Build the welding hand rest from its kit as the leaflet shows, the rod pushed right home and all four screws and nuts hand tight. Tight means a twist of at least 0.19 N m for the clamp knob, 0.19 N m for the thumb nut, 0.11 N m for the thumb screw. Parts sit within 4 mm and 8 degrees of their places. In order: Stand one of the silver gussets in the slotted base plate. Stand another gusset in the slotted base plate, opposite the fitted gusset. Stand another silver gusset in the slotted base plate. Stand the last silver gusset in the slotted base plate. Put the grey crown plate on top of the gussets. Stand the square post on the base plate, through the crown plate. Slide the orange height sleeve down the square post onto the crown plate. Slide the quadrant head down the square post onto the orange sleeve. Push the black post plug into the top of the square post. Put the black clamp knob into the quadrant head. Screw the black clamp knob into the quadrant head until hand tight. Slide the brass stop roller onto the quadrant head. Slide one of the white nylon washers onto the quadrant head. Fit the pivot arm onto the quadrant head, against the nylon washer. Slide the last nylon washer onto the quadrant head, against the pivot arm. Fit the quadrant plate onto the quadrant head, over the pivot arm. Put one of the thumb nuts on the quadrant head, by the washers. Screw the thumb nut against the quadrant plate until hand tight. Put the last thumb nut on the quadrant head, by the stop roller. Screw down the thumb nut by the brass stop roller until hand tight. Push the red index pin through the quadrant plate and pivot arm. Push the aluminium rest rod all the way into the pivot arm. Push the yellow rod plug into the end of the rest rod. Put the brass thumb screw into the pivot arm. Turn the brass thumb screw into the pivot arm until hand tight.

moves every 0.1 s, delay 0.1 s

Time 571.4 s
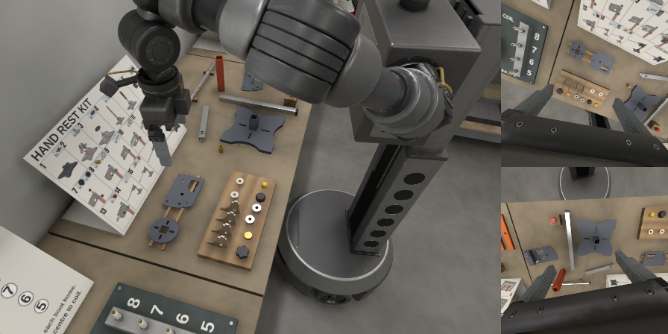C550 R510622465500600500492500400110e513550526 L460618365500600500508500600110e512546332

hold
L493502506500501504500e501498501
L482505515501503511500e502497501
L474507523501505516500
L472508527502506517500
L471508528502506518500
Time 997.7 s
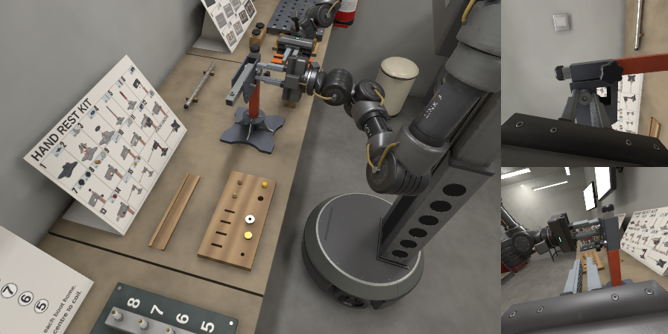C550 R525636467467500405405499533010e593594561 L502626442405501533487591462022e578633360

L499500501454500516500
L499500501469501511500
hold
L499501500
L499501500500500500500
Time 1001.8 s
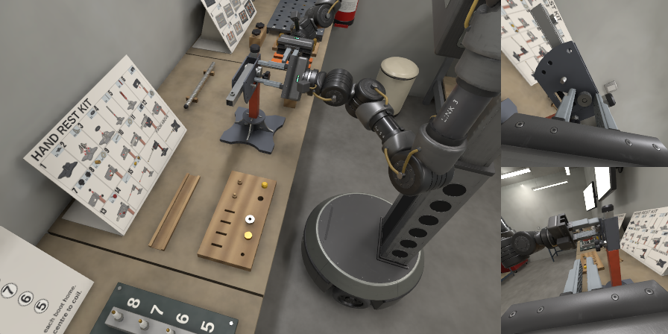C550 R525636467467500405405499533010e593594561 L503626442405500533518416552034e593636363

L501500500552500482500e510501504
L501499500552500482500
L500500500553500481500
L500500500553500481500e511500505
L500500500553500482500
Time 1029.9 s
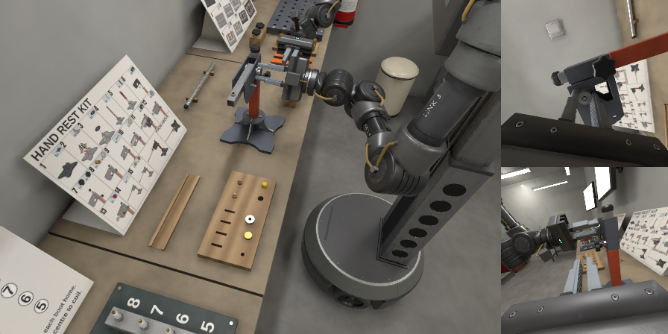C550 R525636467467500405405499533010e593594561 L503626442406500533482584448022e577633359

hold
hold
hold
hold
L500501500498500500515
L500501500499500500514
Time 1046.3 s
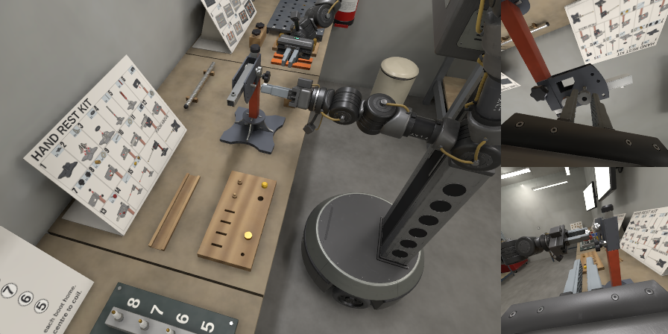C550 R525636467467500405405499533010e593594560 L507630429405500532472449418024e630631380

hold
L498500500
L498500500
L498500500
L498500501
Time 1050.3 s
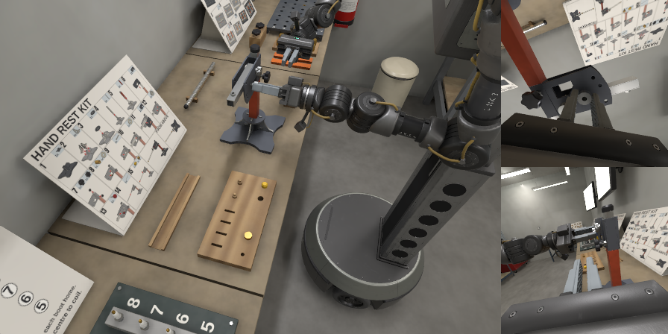C550 R525636467467500405405499533010e593594561 L501630431405500532472449418024e624633382

hold
L499500500480500507500
L499500499460500514500
L499499499448500518500
L499499500446500519500
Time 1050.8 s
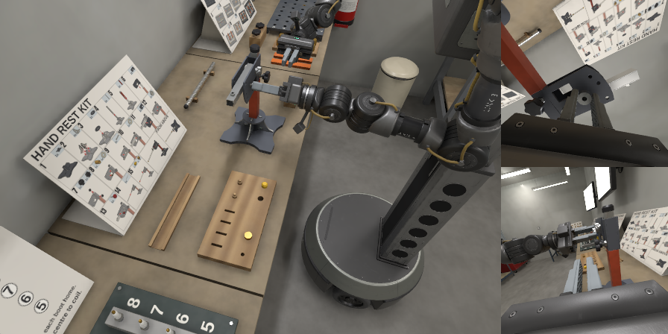C550 R525636467467500405405499533010e593594560 L501630431405500533477429433024e623633380

L499499499445500519500
L500499499446500519500
L500499499447500519500
L500499500450500518500
L500499500466500512500
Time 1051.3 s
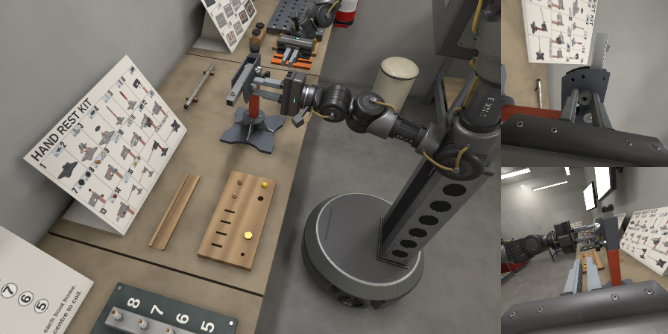C550 R525636467467500405405499533010e593594561 L501630431405500533505402517024e620634375

hold
hold
hold
L500499499500500501500
hold
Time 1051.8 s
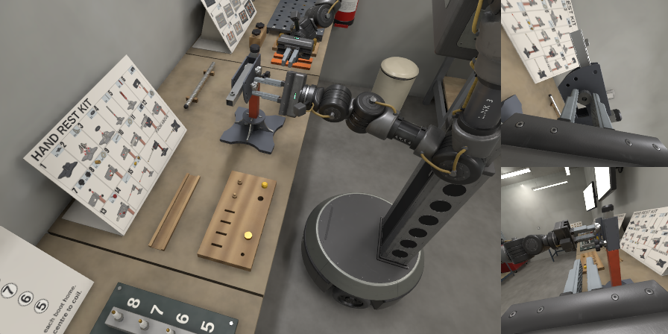C550 R525636467467500405405499533010e593594561 L501630431405500533515412545024e618635373

hold
L500499500480500507500
L500499500460500514500
L500499500448500519500
L500499500447500519500
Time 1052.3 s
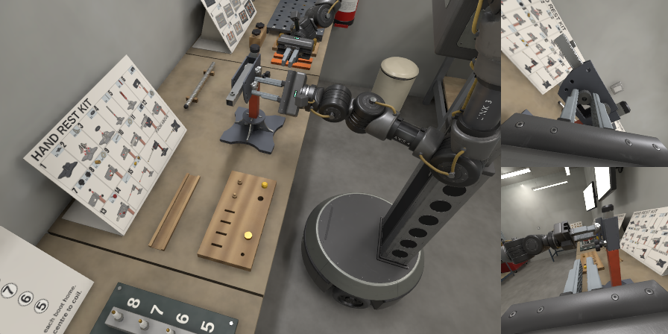C550 R525636467467500405405499533010e593594561 L501630431405500533524434571024e617635371

L500499500446500519500e489501488
L500499500446500519500
L500500500446500519500
L500500500450500518500
L500500500467500512500
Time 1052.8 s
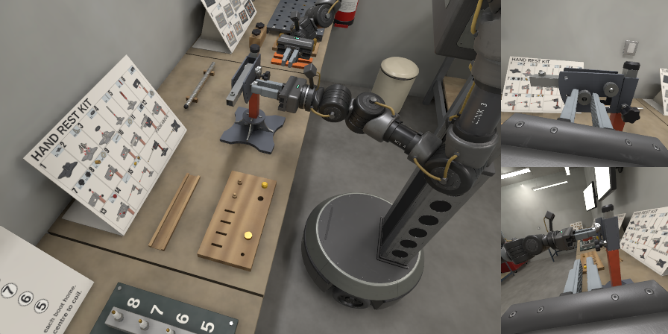C550 R525636467467500405405499533010e593594560 L501630431405500533532523592024e613635366

L500500500485500506500
hold
hold
L500500500480500507500
L500500500460500514500
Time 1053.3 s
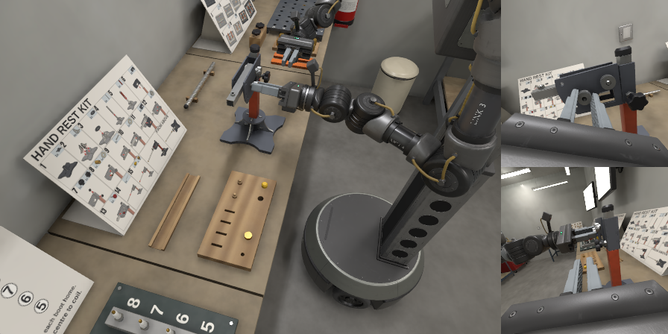C550 R525636467467500405405499533010e593594560 L501630431405500533529545584024e611635364

L499500500447500518500
L499500500446500519500
L499500500446500519500
L499500499450500518500
L499500499467500512500
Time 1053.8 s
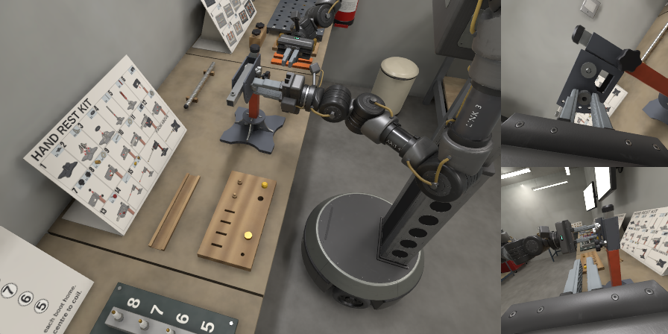C550 R525636467467500405405499533010e593594560 L501630431406500533506598517024e607635361

L499500499486500505500
hold
hold
L500500499484499506500
L499500499468499512500
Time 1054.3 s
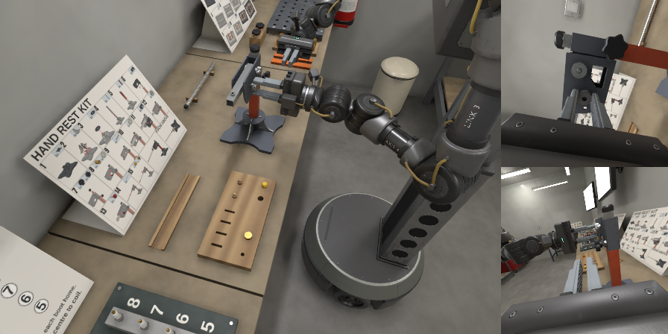C550 R525636467467500405405499533010e593594560 L501630431406500533498600495024e605635359

L499500499458500515500
L499500500457500515500
L499499500457500515500e488500494
L499499500459500515500
L499499500473500510500
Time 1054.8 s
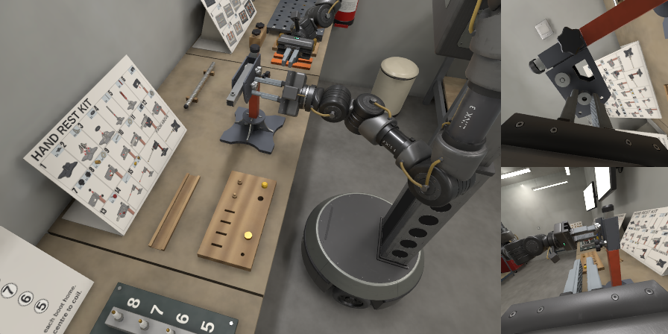C550 R525636467467500405405499533010e593594560 L501630431406500533477571433024e601635357

hold
hold
hold
L500500500500500500514
L500500500500500500510
hold
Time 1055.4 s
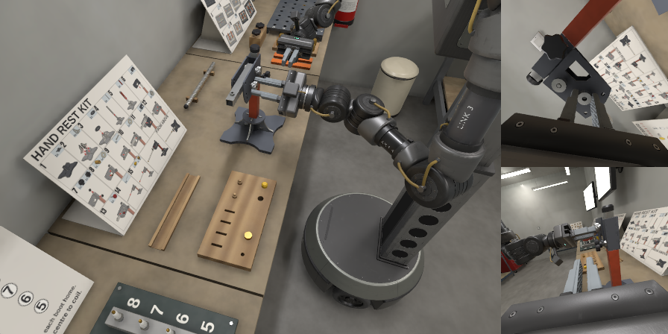C550 R525636467467500405405499533010e593594561 L500630431406500533473557422024e599635356

hold
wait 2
L500500500519500493500
L500500500539500486500
L500500500551500482500
L500500500552500482500
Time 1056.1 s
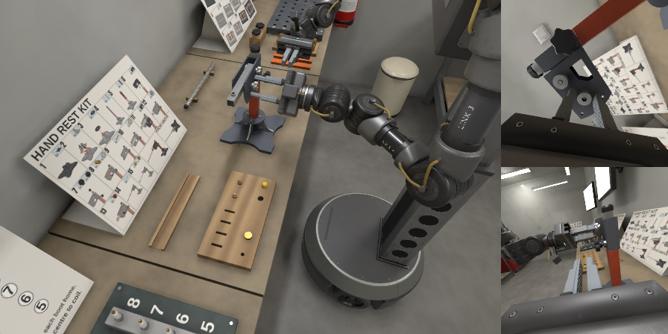C550 R525636467467500405405499533010e593594561 L500630431406500533479576438034e601635357

L500500500552500482500
L501500500552500482500
L500500500553500481500
L501500500553500481500
L500499500553500481500
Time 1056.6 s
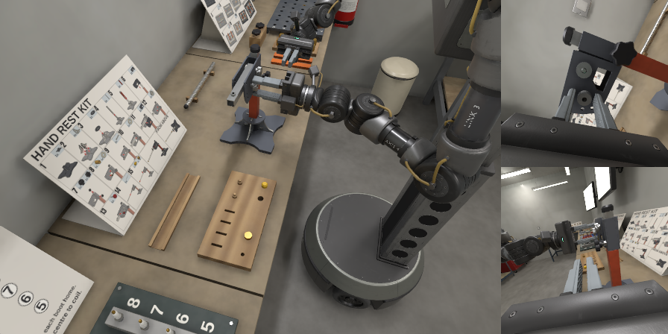C550 R525636467467500405405499533010e593594561 L500630431406500533507598520034e606635361

L500499499553500482500
L500499500553500482500
L501500500552500482500e508499507
L501500500552500481500
L500500500552500482500
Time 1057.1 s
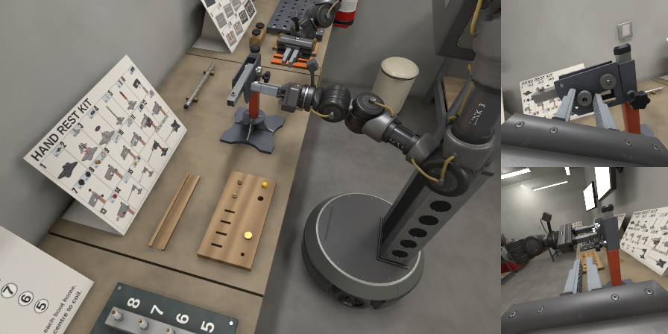C550 R525636467467500405405499533010e593594561 L500630431405500532529540587034e611635365

L500500499552500482500
L500500499552500482500
L500499499553500482500
L500499500553500482500
L500500500552501482500
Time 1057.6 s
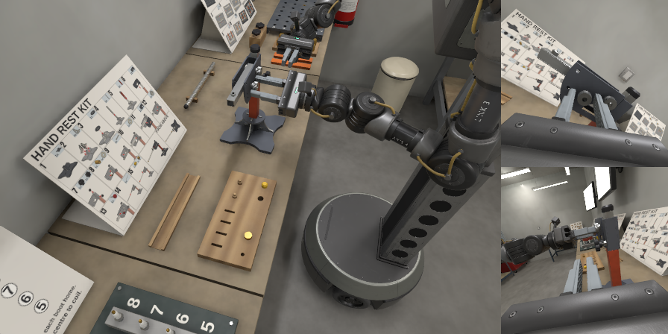C550 R525636467467500405405499533010e593594560 L500630431405500532528450582034e616635370

L500500500552501482500
L500500500553500482500
L500500500553500481500
L500501500552500481500
L500500500553500482500e506499509
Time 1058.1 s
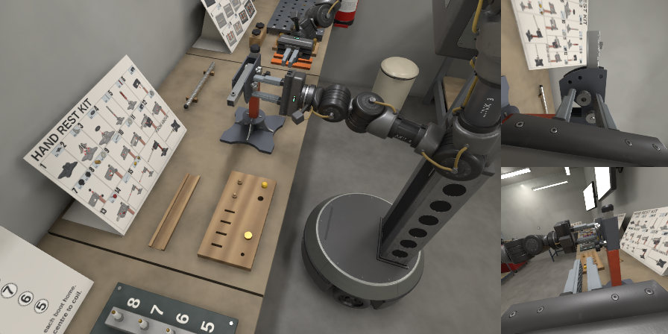C550 R525636467467500405405499533010e593594560 L500630431405500532504401511034e620634376

L500500500552500482500
L500500499553500482500
L500500499553500482500
L500500500549500483500e504498507
L500500500533500488500
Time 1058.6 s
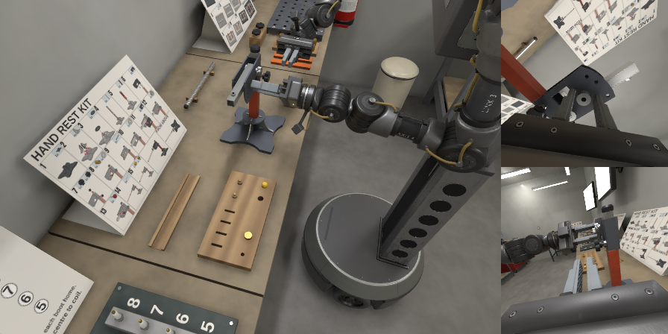C550 R525636467467500405405499533010e593594561 L500630431405500532476432431034e623633381

hold
L500500499503500499500
hold
hold
L500500501500500500493
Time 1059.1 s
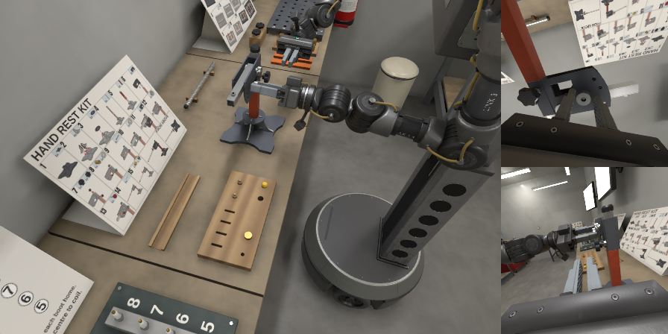C550 R525636467467500405405499533010e593594560 L500630431405500533471457415034e623633382

hold
L500500500
L500500499500500500493
hold
L500499499500500500493
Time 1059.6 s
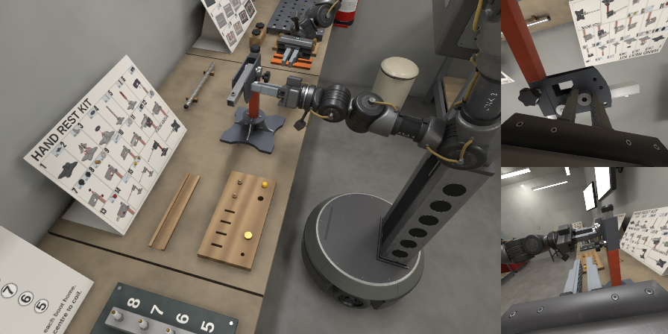C550 R525636467467500405405499533010e593594560 L500630431405500533470457415023e623633382

hold
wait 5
L500499499480500508500
L500499499460500515500
L500499499448500519500e492503485
L500499499447500519500
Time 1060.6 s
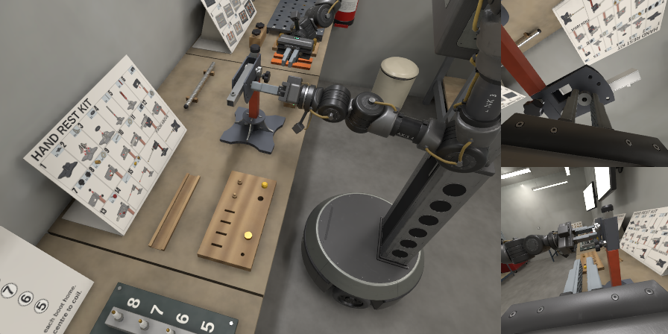C550 R525636467467500405405499533010e593594560 L500630431405500533477429434022e623633380

L500499499446500519500
L500500499446500519500
L500500499446500519500
L500500499450500518500
L500500499466500512500
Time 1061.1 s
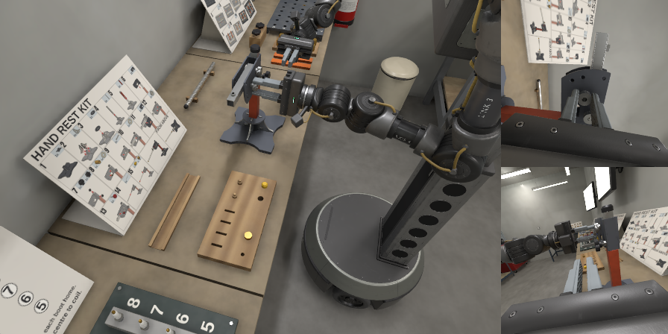C550 R525636467467500405405499533010e593594561 L500630431405500532505402517022e619634374

L500500499484500506500
hold
hold
L500500499501500500500
hold
L500500499490500504500
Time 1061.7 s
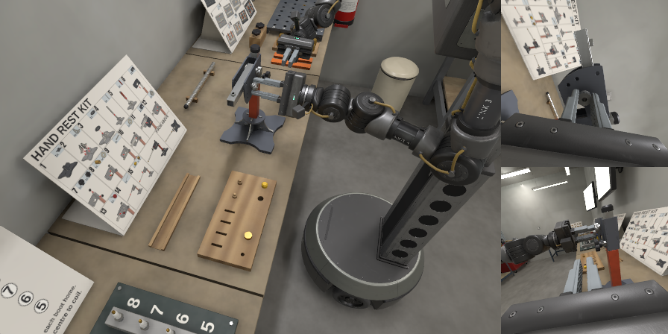C550 R525636467467500405405499533010e593594560 L500630431405500532513408538022e618635372

L500499499470500511500e493501491
L500499500454500516500
L500499500448500518500
L500499500447500519500
L500499500447500519500
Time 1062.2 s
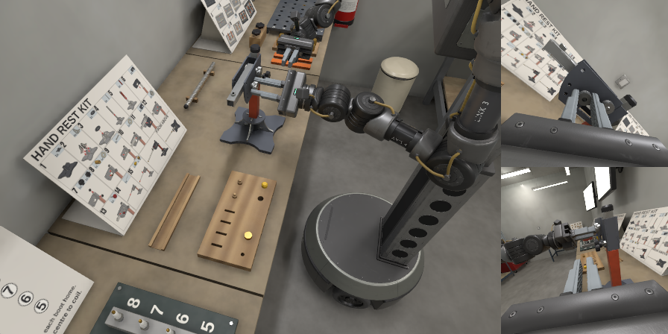C550 R525636467467500405405499533010e593594561 L500630431405500532528450582022e615635369

L500499500446500519500
L500499500446500519500
L500499500457500515500
L500499500476500509500
hold
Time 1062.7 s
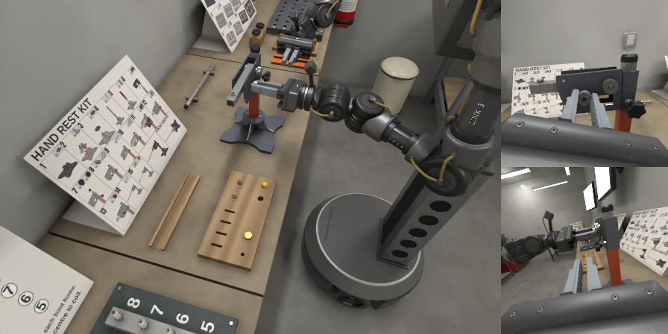C550 R525636467467500405405499533010e593594561 L500630431405500532530534589022e610635365

hold
hold
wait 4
L500499500480500507500
L500499499460501514500
L500499500448501519500
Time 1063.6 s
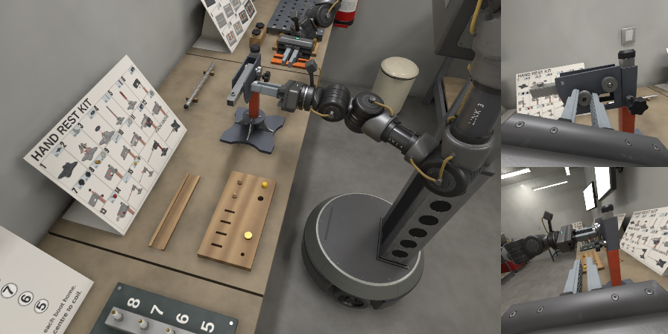C550 R525636467467500405405499533010e593594561 L500630431405500532529544585022e610635364

L500499500447500519500e486500489
L501499500447500519500
L500499500449500518500
L500499500466500512500
hold
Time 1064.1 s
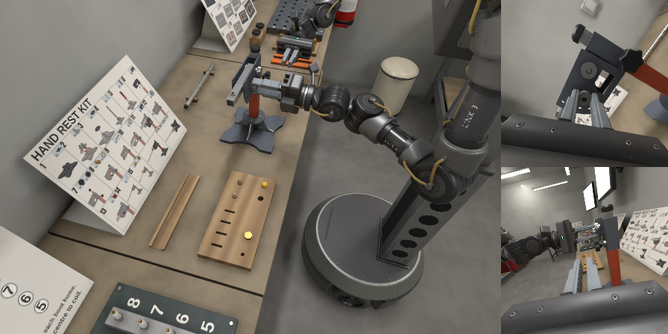C550 R525636467467500405405499533010e593594561 L500630431405500532506598518022e604635359

hold
hold
hold
L501499500482500507500
L501499500465500513500
L500499500454500516500
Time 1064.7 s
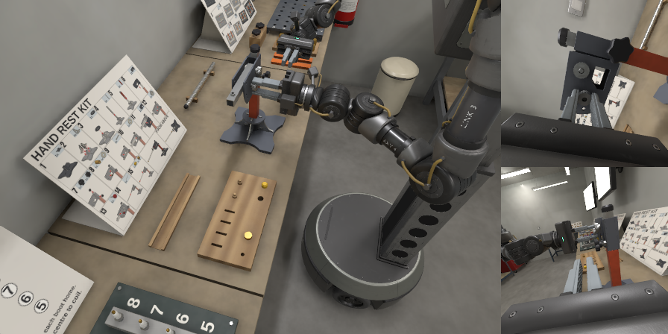C550 R525636467467500405405499533010e593594561 L500630431405500532499600498022e603635359

L500499499453500516500
L501499499453500517500
L501499499456501516500
L501499499470500511500
hold
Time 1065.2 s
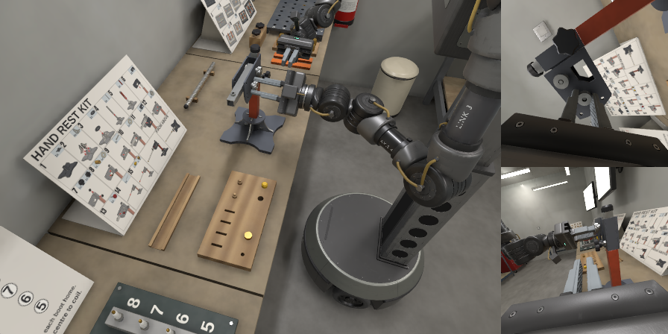C550 R525636467467500405405499533010e593594561 L500630431405500532476567429022e599635356

hold
hold
L500499500500500500514
L500499500500500500512
hold
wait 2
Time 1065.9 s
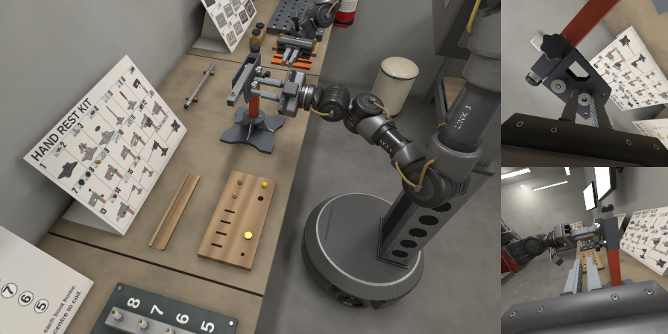C550 R525636467467500405405499533010e593594561 L500630431405500532474557422022e598635356

hold
hold
hold
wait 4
L501501500
hold
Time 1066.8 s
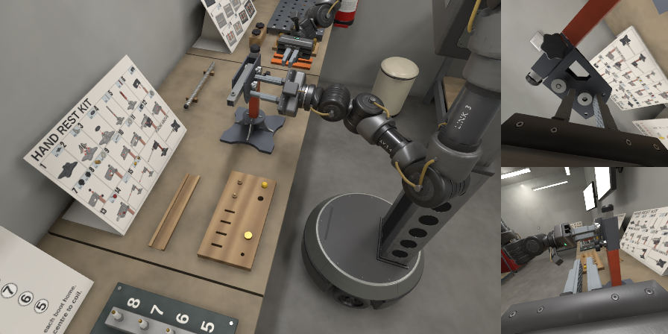C550 R525636467467500405405499533010e593594561 L500630431405500532474557422034e598635356

hold
hold
L500500500519500494500
L500500500539500487500
L500500500551500482500
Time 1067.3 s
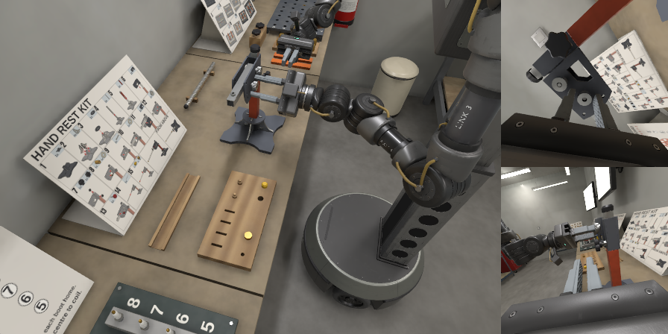C550 R525636467467500405405499533010e593594561 L500630431405500532477569432034e599635356

L500500500552500482500
L500500500553500482500
L500500499552501482500
L500500499553501481500
L500499499553500481500e507500505
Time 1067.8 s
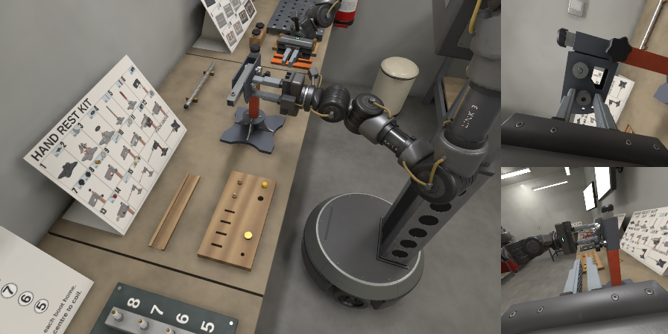C550 R525636467467500405405499533010e593594561 L500630431406500533504599512034e604635359

L500499500553500482500
L500499500552500482500
L500500501552500482500
L500500500553500481500
L500499500552500482500
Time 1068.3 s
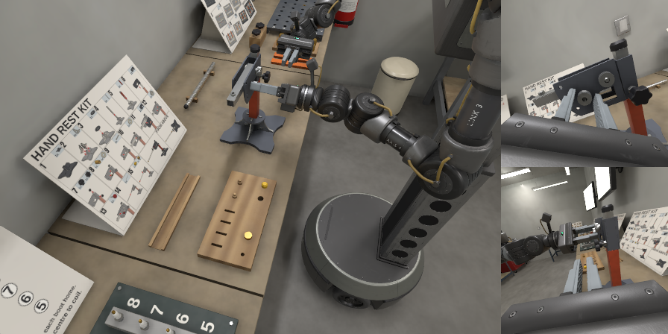C550 R525636467467500405405499533010e593594561 L500630431405500532528549583034e608635363

L501500499552500482500
L501500499552500482500
L501500500553500481500
L500499500553501482500
L500500500553500482500
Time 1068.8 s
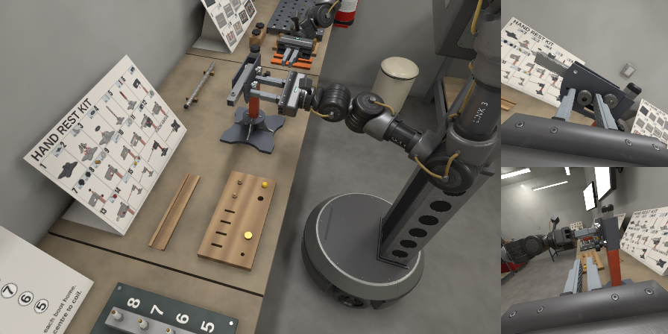C550 R525636467467500405405499533010e593594560 L500630431405500532529459586034e614635368

L500500500553500482500
L500499500552500482500
L500499500552500482500e506499508
L500500500553500482500
L500500500552500482500
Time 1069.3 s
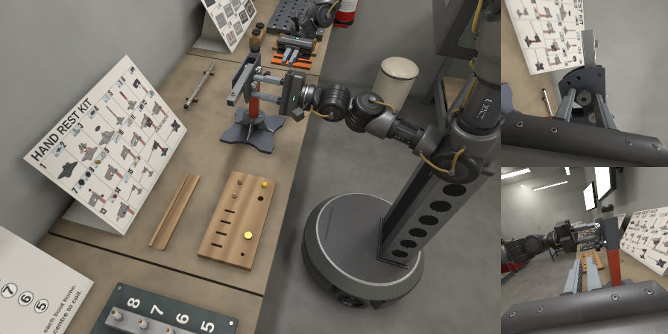C550 R525636467467500405405499533010e593594560 L500630431405500532507402520034e618635373

L500500499552501482500
L500500499553501482500
L500500500552500482500
L500500500553500481500
L500500500550500483500
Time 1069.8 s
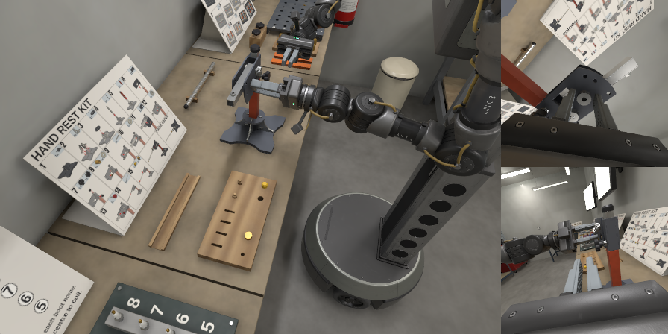C550 R525636467467500405405499533010e593594560 L500630431405500532478425437034e621634378

L500500500533500489500
L500500500514500495500
hold
hold
hold
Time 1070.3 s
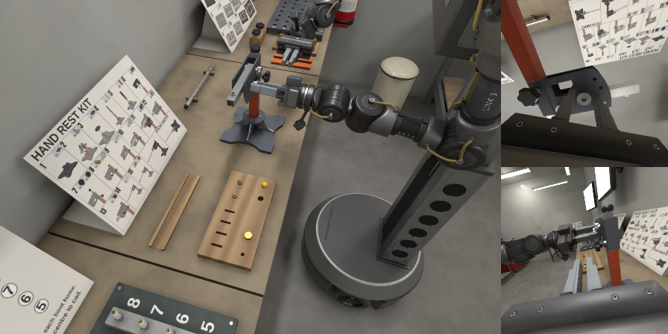C550 R525636467467500405405499533010e593594560 L500630431405500533470457415034e623633382

L500500500500500500493
hold
hold
L500500500500500500493
hold
L500499500500500500493
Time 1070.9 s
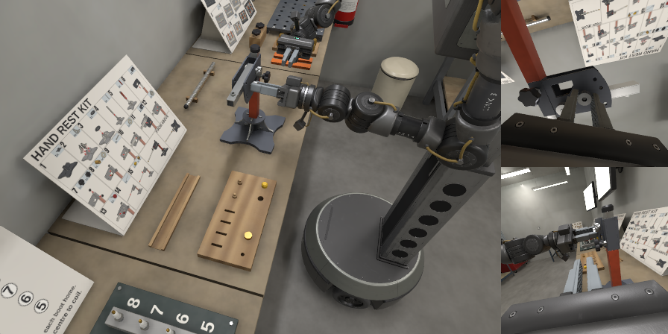C550 R525636467467500405405499533010e593594561 L500630431405500533470457415024e623633382

hold
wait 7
L500498499480500507500
L500498499460500514500
L500498499448500519500
L500498499446500520500
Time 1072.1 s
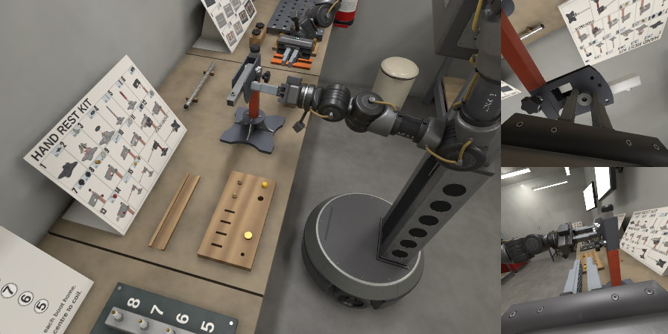C550 R525636467467500405405499533010e593594561 L500630431405501533475436428023e623633381

L500498500446500520500e490503485
L500498500446500520500
L500499500446500520500
L500499500449500518500
L500498500467500512500
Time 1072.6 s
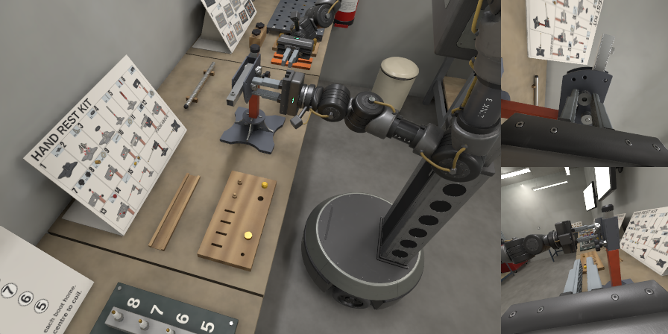C550 R525636467467500405405499533010e593594561 L500630431405501532502400509023e618635374

L501498500485500506500
hold
hold
hold
hold
L500499500480500508500
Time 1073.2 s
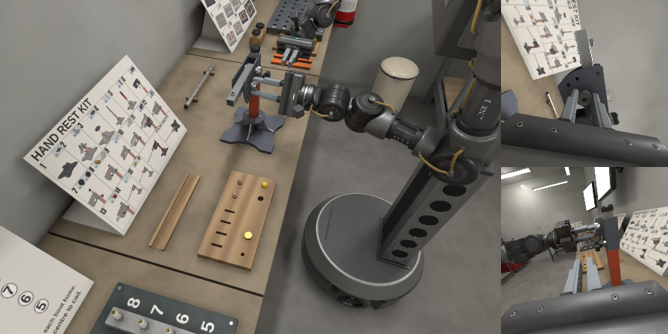C550 R525636467467500405405499533010e593594561 L500630431405501532512408538023e617635372

L500499500460500515500
L500499500448500519500
L501499500447500519500
L501499500446500519500
L500499500445500519500
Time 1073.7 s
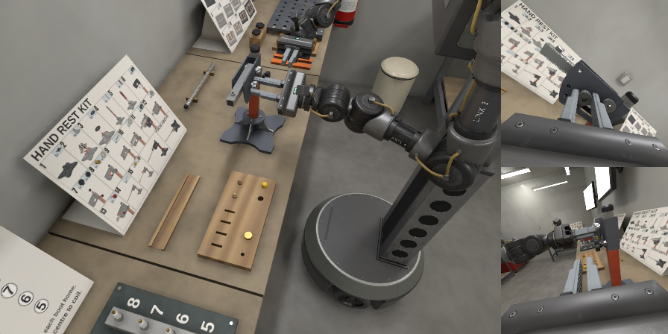C550 R525636467467500405405499533010e593594561 L500630431405500532529458586023e614635369

L500499500446500519500
L500499500449500518500
L500499500466500512500
L500499500485500506500
hold
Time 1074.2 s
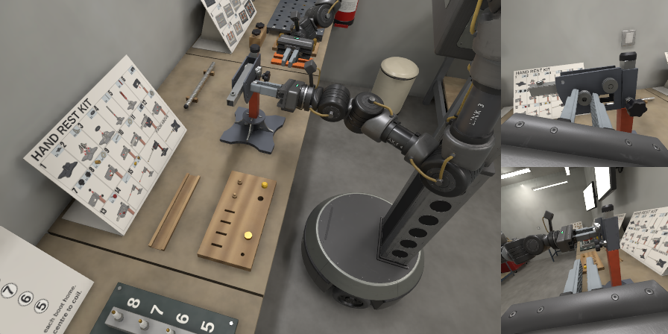C550 R525636467467500405405499533010e593594561 L500630431405500533531535588023e610635365

hold
L500499500480500507500e493500494
L500499500460500514500
L500499499448500519500
L500499499447500519500
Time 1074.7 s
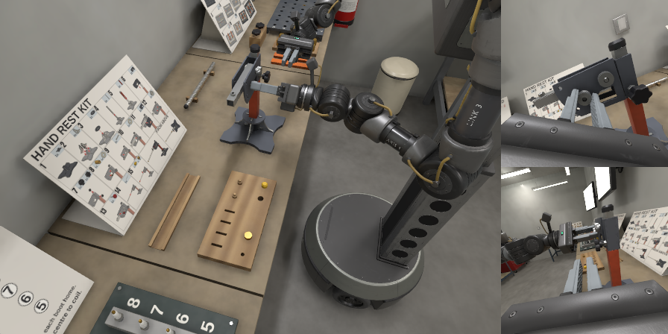C550 R525636467467500405405499533010e593594561 L500630431406500533525566571023e608635363

L500499499446500519500
L500499500449500518500
L500499499466500513500
hold
hold
